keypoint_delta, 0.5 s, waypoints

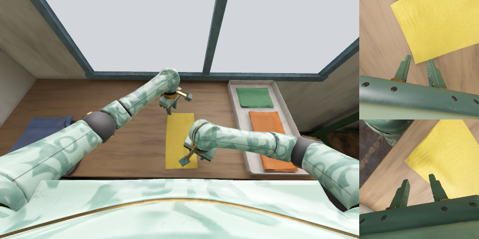R 74 566 155, 1 100 0, -85 1 53, 42. L -40 566 384, 0 100 0, -55 0 -83, 35. Base. Head 0 60. Camera 1409, 0 87 50, 100 0 0

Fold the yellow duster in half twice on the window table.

R501512480497500499500499503 L497505500517500490488499513 B500500500 E500498
